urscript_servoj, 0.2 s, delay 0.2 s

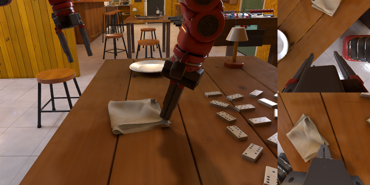R joints 23 23 8 1 16 -30 -58, 551 -406 28, -10 30 -95, 29 -90 -31, 2. L joints -37 8 30 25 69 -34 -38, 541 -23 120, 10 -24 -97, -99 -10 -8, 70. Torso joints 735. Camera 176 -720 289, 62 68 -38, 73 -68 -3
servoj([0.3946, 0.4050, 0.1384, 0.0184, 0.2716, -0.5229, -1.0148]) # right
rq_move(250) # right
servoj([-0.6398, 0.1315, 0.5260, 0.4306, 1.2126, -0.5959, -0.6636]) # left
rq_move(32) # left
set_torso([0.735])

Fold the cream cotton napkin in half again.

servoj([0.3480, 0.4029, 0.1668, 0.0192, 0.2896, -0.5252, -1.0262]) # right
rq_move(255) # right
